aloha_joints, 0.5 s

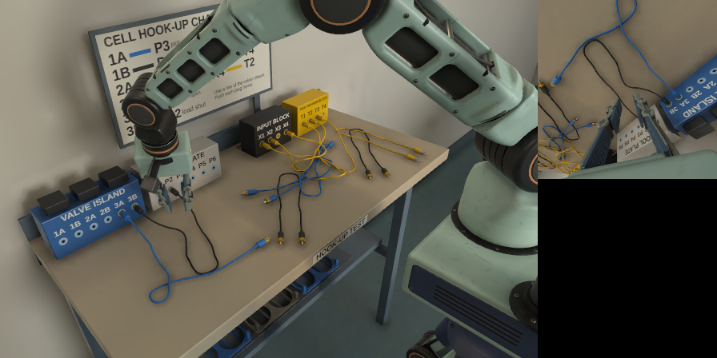R joints -54 46 -27 86 2 44 69, 560 283 107, 27 -18 -95, 57 82 1, 28. Torso joints 412. Base. Camera -90 613 620, 61 -56 -55, -69 -72 -4
[-0.942, 0.804, -0.470, 1.502, 0.040, 0.776, 1.204, 0.20, 0.412, 0.000, 0.000, 0.000]

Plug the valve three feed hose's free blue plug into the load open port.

[-1.111, 0.761, -0.658, 1.703, 0.145, 0.911, 1.746, 0.20, 0.412, 0.000, 0.000, 0.000]
